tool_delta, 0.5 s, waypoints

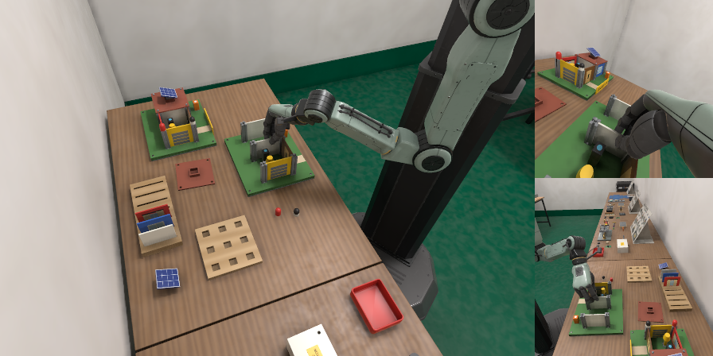R 21 779 857, -26 97 -1, -36 -8 93, 0, tips 20 46 148, 31 65 150, 8 64 149, -14 51 68. Base. Camera 1675, 1 75 66, 100 -1 0

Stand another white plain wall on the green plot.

R499500502500500500504t500497500i500503500m500503500r500499500 B500500500
